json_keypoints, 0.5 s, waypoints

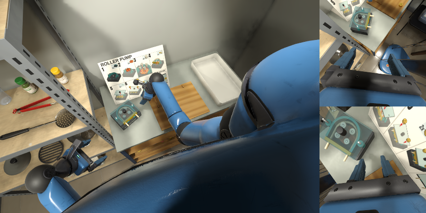R 560 -166 108, 22 36 -91, 86 -51 1, 46. L 335 155 255, 32 -48 -82, -92 -36 -15, 94. Camera 86 -31 912, 41 -23 -88, -48 -88 0
{"right": {"points": [534.0, -208.2, 216.6, 532.3, -148.8, 107.3, 588.6, -182.3, 107.9]}, "left": {"points": [297.1, 212.1, 353.6, 282.9, 134.6, 246.6, 388.0, 175.2, 264.0]}}

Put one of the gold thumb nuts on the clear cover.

{"right": {"points": [574.2, -318.2, 192.6, 540.3, -312.4, 72.5, 609.3, -320.2, 72.7]}, "left": {"points": [297.2, 211.8, 353.6, 283.0, 134.3, 246.6, 388.0, 175.0, 263.9]}}
